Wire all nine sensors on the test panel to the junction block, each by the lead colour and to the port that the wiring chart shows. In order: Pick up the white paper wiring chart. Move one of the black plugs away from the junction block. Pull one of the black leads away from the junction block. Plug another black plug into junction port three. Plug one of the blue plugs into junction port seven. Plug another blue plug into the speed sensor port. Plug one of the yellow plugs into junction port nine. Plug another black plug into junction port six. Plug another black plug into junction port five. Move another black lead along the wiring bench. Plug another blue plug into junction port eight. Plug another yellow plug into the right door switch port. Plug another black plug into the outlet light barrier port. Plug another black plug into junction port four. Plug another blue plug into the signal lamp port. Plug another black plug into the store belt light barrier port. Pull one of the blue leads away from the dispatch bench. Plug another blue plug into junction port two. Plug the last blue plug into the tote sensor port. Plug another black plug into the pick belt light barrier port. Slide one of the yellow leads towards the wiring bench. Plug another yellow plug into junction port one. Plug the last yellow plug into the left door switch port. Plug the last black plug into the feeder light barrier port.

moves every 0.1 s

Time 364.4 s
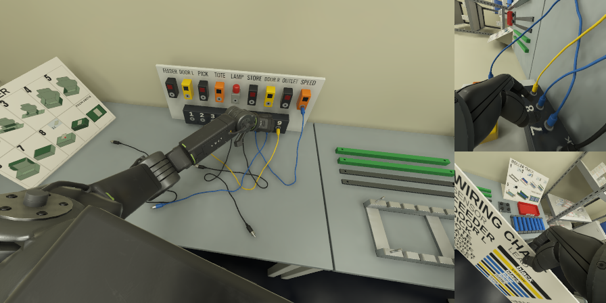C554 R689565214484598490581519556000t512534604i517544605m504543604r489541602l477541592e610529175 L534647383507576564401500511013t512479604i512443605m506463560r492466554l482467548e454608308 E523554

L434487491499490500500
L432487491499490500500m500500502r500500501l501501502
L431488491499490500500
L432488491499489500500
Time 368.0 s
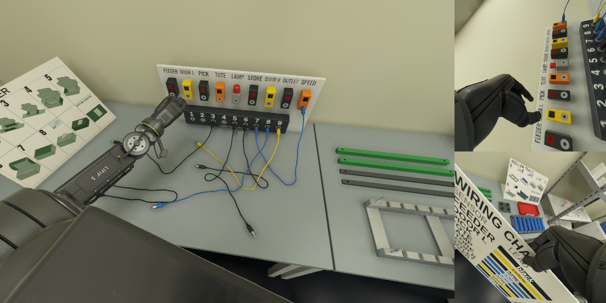C554 R690566214484598490581519556000t512534604i517543605m503543604r489541602l477541592e611529175 L462612378500532595424561479013t513479604i512443605m506463563r492466555l482468550e401605272 E523554

L506525505493462498500e542533507
L511542496480466505500e542528509
L520553485470474511500e541524509
L529556476465484515500e539520510
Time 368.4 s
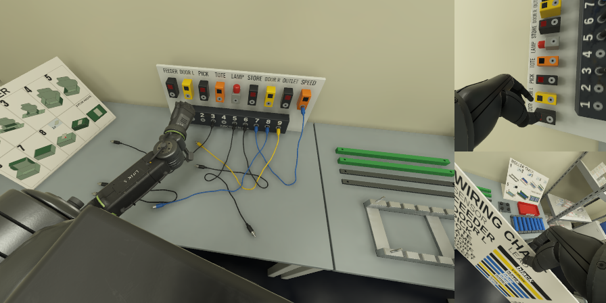C554 R690566214484598490581519556000t512534604i517543605m503543604r489541602l477541592e611529175 L464623378462544581438554442013t513479604i512443605m506463563r492466555l482468550e414615274 E523554

L535552470463493516500e535516510
L536543468466501515500e530512509
L532532470471505513500e524508508
L524522476479506509500
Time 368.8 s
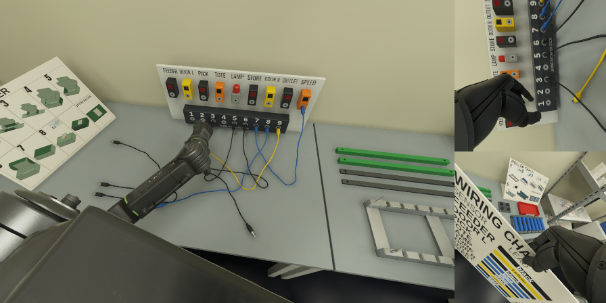C554 R689565214484598490581519556000t512534604i517543605m503543604r489541602l477541592e611529175 L475639367449563558435515426013t513479604i512443605m506463563r492466555l482468550e425620277 E523554

L514512485487504506500
hold
hold
hold
